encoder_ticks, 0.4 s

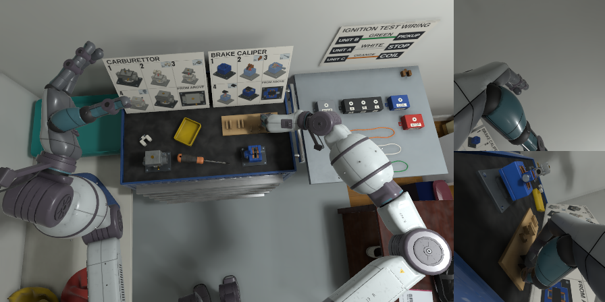R joints -44 106 67 92 136 -41 -101, 791 -453 29, 58 2 -81, 10 99 10, 7, tips 21 39 153, 24 77 154, 9 55 90. L joints 103 1 -10 108 30 -83 111, 757 -32 610, 34 -93 17, -94 -32 14, 119, tips 21 14 152, 30 -130 154, 6 -130 154. Torso joints 397. Base. Camera 443 -180 1077, 24 -7 -97, -26 -96 0
1548,3249,2809,3092,3599,1578,902,7,21,39,153,24,77,154,9,55,90,3225,2055,1929,3280,2387,1103,3316,119,21,14,152,30,-130,154,6,-130,154,397,0,0,2048

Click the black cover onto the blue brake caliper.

1568,3245,2804,3103,3580,1579,935,0,22,42,152,24,75,154,9,54,85,3225,2055,1930,3281,2387,1102,3317,119,21,13,152,30,-130,154,6,-130,154,397,0,0,2048
